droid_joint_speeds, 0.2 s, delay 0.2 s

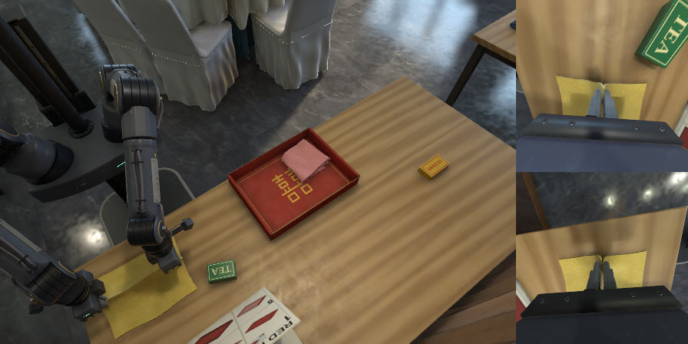R joints -5 57 -1 75 -24 53 -66, 578 -157 824, 0 0 -100, -100 8 0, 5. L joints -10 65 7 66 -31 58 -62, 591 59 822, 0 0 -100, 100 -7 0, 5. Torso joints 503. Base. Camera 1005 157 1706, -49 26 -83, 56 82 -8

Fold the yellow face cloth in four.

[-0.03, -0.07, 0.04, -0.23, 0.04, 0.30, -0.07, 0.95, -0.05, -0.05, 0.04, -0.26, 0.05, 0.30, -0.09, 0.95, 0.000, 0.000, 0.000, 0.00]
